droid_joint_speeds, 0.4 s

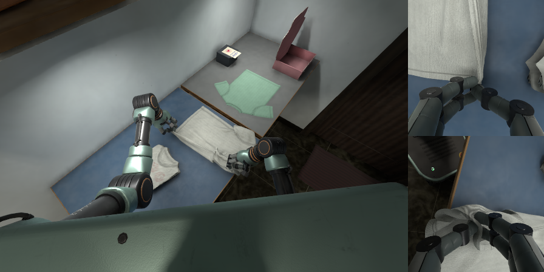R joints -17 5 116 29 -92 -60, 343 -161 840, 9 41 -91, 40 82 41, 0, tips 0 -5 142, 12 6 145, -12 7 145. L joints 24 -9 73 6 -91 -43, 563 110 848, 9 -25 -97, -68 69 -24, 0, tips 0 2 141, 12 -6 145, -12 -5 144. Torso joints 796. Base. Camera 118 -8 1540, 49 -5 -87, -11 -99 0

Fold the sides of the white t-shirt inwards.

[-0.07, 0.11, -0.06, 0.18, 0.21, 0.04, 1.00, 0.000, 0.000, 0.000, 0.000, 0.000, 0.000, 0.000, 0.000, 0.000, 0.20, -0.04, -0.35, 0.02, 0.12, 0.04, 1.00, 0.000, 0.000, 0.000, 0.000, 0.000, 0.000, 0.000, 0.000, 0.000, 0.000, 0.000, 0.000, 0.000]
